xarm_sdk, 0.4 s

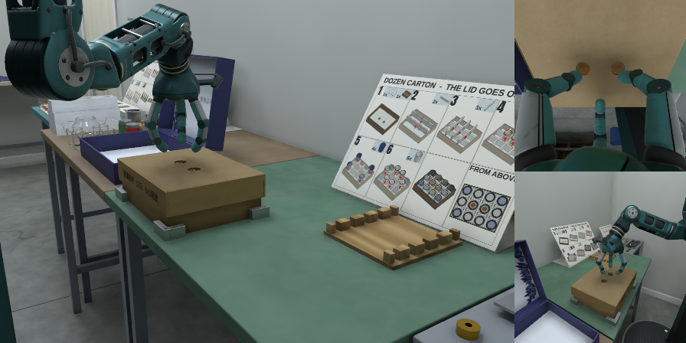R 360 122 142, 2 1 -100, -69 -72 -2, 59, tips 0 -40 152, 34 20 153, -29 17 152. Base. Camera -221 -672 363, 69 67 -28, 70 -71 0
arm.set_servo_cartesian([360.3, 121.7, 141.8, -178.9, -0.4, -43.6])
arm.set_gripper_position(339)
arm.move_thumb(0.0, -40.2, 152.4)
arm.move_index(34.3, 19.8, 152.8)
arm.move_middle(-29.1, 16.8, 152.4)
base.move(0.0, 0.0, 0.0)

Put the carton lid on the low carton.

arm.set_servo_cartesian([360.2, 122.8, 181.6, -179.0, -0.4, -43.7])
arm.set_gripper_position(671)
arm.move_thumb(0.0, -69.1, 152.5)
arm.move_index(59.3, 34.0, 152.9)
arm.move_middle(-59.7, 34.7, 152.7)
